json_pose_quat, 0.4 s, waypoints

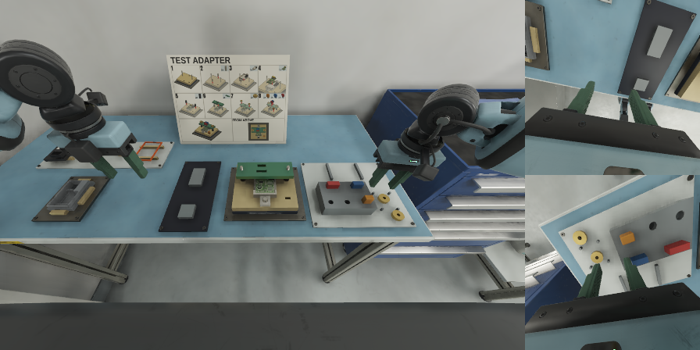R 473 -321 938, 0 0 -100, 14 99 1, 40. L 455 314 1003, 0 0 -100, 1 -100 0, 62. Base. Head 0 50. Camera 190 -1 1308, 64 0 -77, 0 -100 0
{"right": {"position": [0.473, -0.321, 0.938], "rotation": [0.001, 0.068, 0.998, 0.002], "gripper": 0.040}, "left": {"position": [0.455, 0.314, 1.003], "rotation": [0.002, -1.000, -0.004, -0.001], "gripper": 0.062}, "base": [0.000, 0.000, 0.000], "head": [0.000, 0.872]}

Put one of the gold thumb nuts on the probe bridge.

{"right": {"position": [0.470, -0.358, 0.898], "rotation": [-0.003, 0.000, 1.000, 0.001]}, "left": {"position": [0.455, 0.314, 1.002], "rotation": [0.002, -1.000, -0.004, 0.000]}, "head": [0.001, 0.870]}
